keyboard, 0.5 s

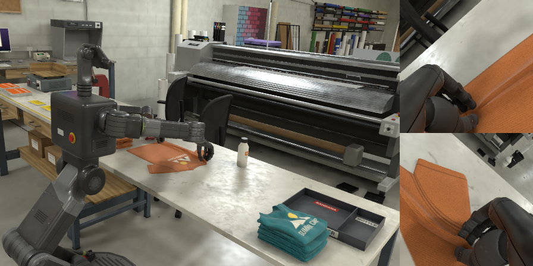R 63 762 1867, 0 100 1, 69 0 73, 9, tips 15 33 125, 21 58 125, 4 55 125, -13 56 122, -28 57 109. L -201 762 2120, 0 100 0, -69 1 -72, 8, tips 15 -32 125, 21 -53 126, 4 -57 125, -13 -55 122, -27 -56 109. Base. Camera 778, 2 31 95, 100 -6 0

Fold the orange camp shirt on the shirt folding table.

R> x9 thumb 0 5 0 index 0 -7 0 middle 0 -6 0 ring 0 -6 0 little 0 -5 0 L> x8 thumb 0 -1 0 middle 0 6 0 ring 0 6 0 little 0 5 0
